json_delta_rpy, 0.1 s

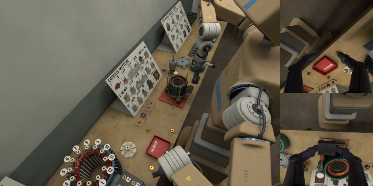R 232 -109 155, 0 -1 -100, 2 100 -1, 42, tips 0 -28 146, 0 30 146. L 192 437 90, 12 -13 -98, 71 70 0, 60, tips 0 39 146, 0 -38 146. Base. Camera 141 637 862, 37 -54 -76, -87 -48 -9

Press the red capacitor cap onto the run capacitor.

{"right": {"position": {"x": -0.4, "y": -0.2, "z": 0.1}, "grip": 0.21}, "left": {"position": {"x": -0.4, "y": -0.1, "z": 0.1}}, "base": {"forward": 0.5, "left": 11.3, "turn_left": 0.0}}
